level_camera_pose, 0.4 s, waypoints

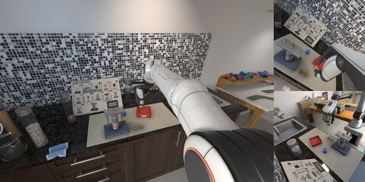R 17 404 608, 0 100 0, -32 0 95, 12, tips 21 43 177, 22 89 178, 9 62 106, -14 57 94, -30 55 85. Camera 618, 0 46 89, 100 0 0
R504601402500600500468500595012t500500500i500500500m500500500r500500500l500500500

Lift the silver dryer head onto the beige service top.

R487596400500600500467500594012i500501500l501500500
